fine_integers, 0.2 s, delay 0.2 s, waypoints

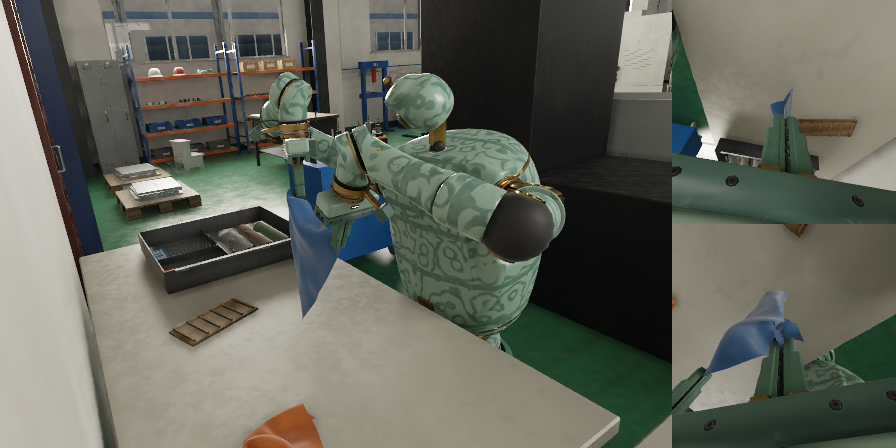R 424 -124 323, 0 0 -100, -37 -93 0, 2. L 430 42 251, 0 -42 -91, 100 1 0, 2. Base. Camera 849 753 570, -48 -82 -32, -85 52 -7
42371,-12408,32340,30837,-5934,-5,238,42967,4229,25077,19739,19960,-4348,188,0,0,0

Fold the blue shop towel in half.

41992,-13218,31084,31226,-3328,-14,0,42370,4571,26829,20899,20974,-2565,0,5,-12,1
